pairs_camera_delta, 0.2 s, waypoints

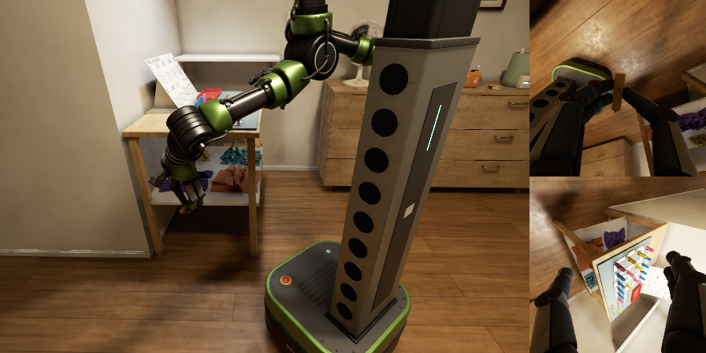R 14 -308 1040, -63 51 59, -76 -54 -35, 126, tips 0 -75 146, 12 74 147, -12 74 147. L -197 72 732, 5 84 54, -81 -29 52, 8, tips 0 13 145, 12 -12 147, -12 -12 147. Base. Camera 1188, 0 -88 -48

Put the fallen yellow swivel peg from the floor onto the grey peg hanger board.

R: position x=+0 y=-7 z=-4 rotation rx=+0.1 ry=+0.1 rz=-0.1 index index_x=+0 index_y=+0 index_z=+0 middle middle_x=+0 middle_y=+0 middle_z=+0 | L: position x=+0 y=-8 z=-5 rotation rx=-0.3 ry=+0.0 rz=+0.1 grip=-8 thumb thumb_x=+0 thumb_y=-13 thumb_z=-5 index index_x=+0 index_y=+13 index_z=-5 middle middle_x=+0 middle_y=+13 middle_z=-5 | base forward=+0 left=+0 turn_left=+0.0
